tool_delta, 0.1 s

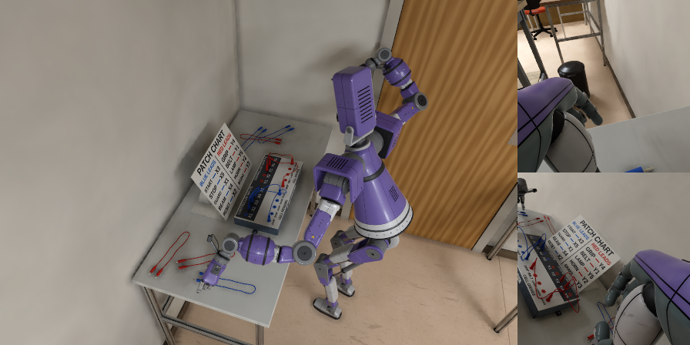R 458 1047 1654, -25 96 -8, -92 -27 -28, 10, tips 17 29 106, 18 65 108, 6 43 74, -10 40 66. L -243 1417 796, -44 89 12, 25 0 97, 47, tips 15 -5 123, 15 -89 124, 6 -43 74, -10 -40 66. Base. Camera 1466, 0 70 71, 100 1 0

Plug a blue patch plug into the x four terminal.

R500500500500500500501t500500500i500501500m500500500r500500499 L507500522501499500499t500501501m500500500r500500500 B500500500
